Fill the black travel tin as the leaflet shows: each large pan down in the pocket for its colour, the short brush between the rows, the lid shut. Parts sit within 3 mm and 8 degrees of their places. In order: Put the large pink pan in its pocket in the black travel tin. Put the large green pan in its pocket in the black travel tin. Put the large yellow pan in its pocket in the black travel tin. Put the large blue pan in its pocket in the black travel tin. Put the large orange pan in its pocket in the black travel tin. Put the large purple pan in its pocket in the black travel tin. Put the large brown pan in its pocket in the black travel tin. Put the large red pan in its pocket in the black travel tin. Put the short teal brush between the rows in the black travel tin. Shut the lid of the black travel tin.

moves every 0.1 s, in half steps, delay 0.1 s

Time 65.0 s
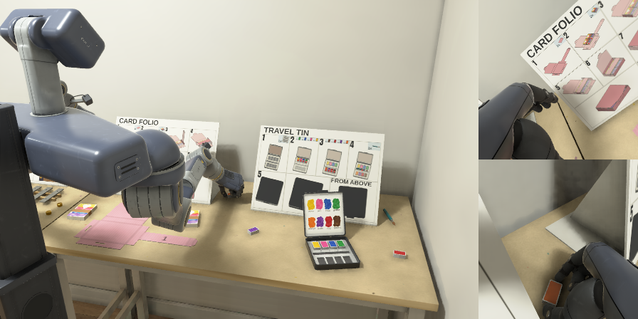C522 R491670587495592540599500511018t515524624i515570626m507543574r490541566l479539559e453632485 L369615582500600500470500405096t515512623i521394624m504394625r487393622l472396602e322623527

Rt501504499i501494499
Rt501510498i501489498m500500497r500500497l500500498
Rt502516496i502484496
Rt501515496m500500497l500500497
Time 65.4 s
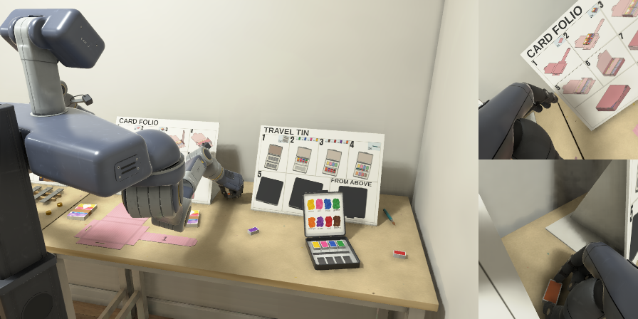C522 R491670587495592540599500511015t515525624i515567625m507543572r490541564l479539558e453632485 L369615582500600500470500405096t515512623i521394624m504394625r487393622l472396602e322623527

Rt501516496i502485496m500500497r500500497
R500496498t501514497i502486496m500500497l501500498
R500492496t501513497i502487496m500500497r500500497l501501498
R501484494t501511497i501488497m500500497r499500497l500501498
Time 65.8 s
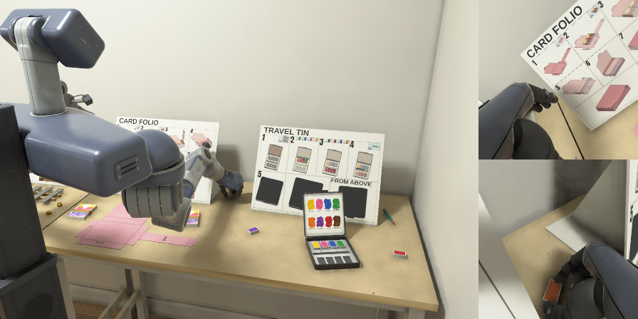C522 R491669587495592540599500511015t515526624i515567625m507543568r491540561l479540555e453632485 L369615582500600500470500405096t515512623i521394624m504394625r487393622l472396602e322623527

R501476492t501510498i501490498m500500497l500500498
R501460490m500500497r500501497l500500498
R504442484500496500500m500500497l500501498
R509422477502488500500t500509498i501491498m500501498r500501498l500501498
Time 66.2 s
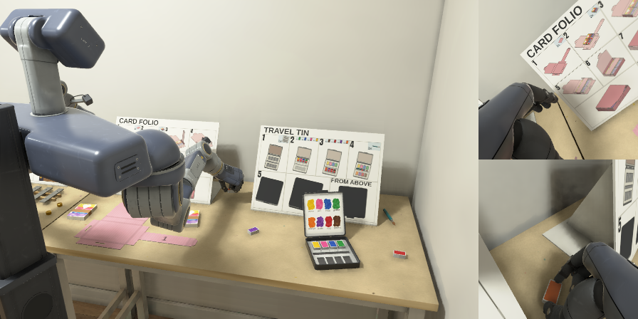C522 R491661585495592540599500512015t515525624i515568625m507543565r490541558l479540552e452632484 L369615582500600500470500405096t515512623i521394624m504394625r487393622l472396602e322623527

R514412467502480500500t501508498i501492498r499501499
R522410454504472500500t501507499i501493499r499501499
R533414444504468502500t501506499i501494499r500501500
R540428434504464502500t500506499m500500501r500501501l500500501
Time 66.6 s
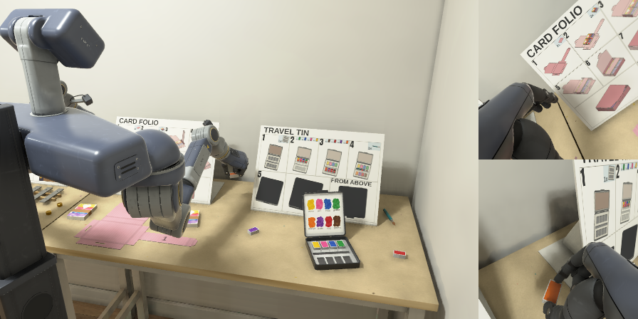C522 R495641576486590540595500531016t515525624i515568626m507544564r490542557l478541551e454636482 L369615582500600500470500405096t515512623i521394624m504394625r487393622l472396602e322623527

R543442431501462504500t500505499i501494498m500500502
R548454425501462504500t500504499i501495499r500500502l500500502e528500499
R552462422501462504500i500496499m500500503r500499502l501499502
R559474419500464504500t500507499i500494499
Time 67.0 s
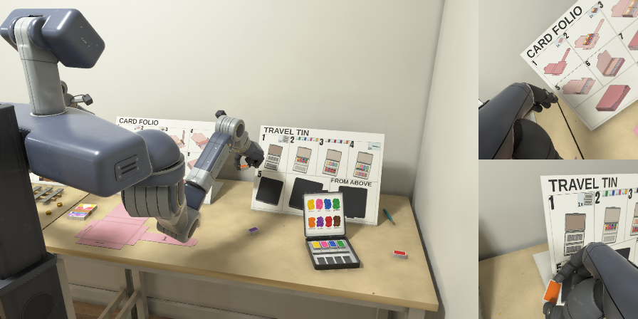C522 R505631560473589536582502557016t515525624i515568625m507544566r490542559l478541553e460637481 L369615582500600500470500405096t515512623i521394624m504394625r487393622l472396602e322623527

R563484413498464504500t501510498i501490498m499500500r500500499l501500500
R564494409498464504500t501511498m500501498r500501498l500501498
R560500409496466503500t501510498m500500497
R559508411496468503500t500508498i501491498m500501497r500501498
